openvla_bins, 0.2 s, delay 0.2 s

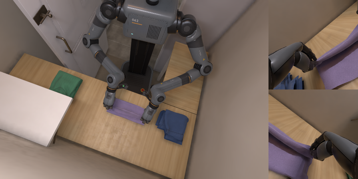R -162 113 1027, -8 45 89, -33 83 -45, 0, tips 17 45 121, 24 56 125, 6 56 124, -13 51 121. L 66 197 1018, -16 41 90, 39 -81 44, 0, tips 17 -43 120, 24 -57 124, 6 -56 123, -13 -52 121. Base. Camera 1887, 8 -33 -94

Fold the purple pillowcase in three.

130 123 137 132 130 127 0 128 128 128 128 128 128 128 128 128 128 128 128 130 122 137 132 130 128 0 128 128 128 128 128 128 128 128 128 128 128 128 128 128 128
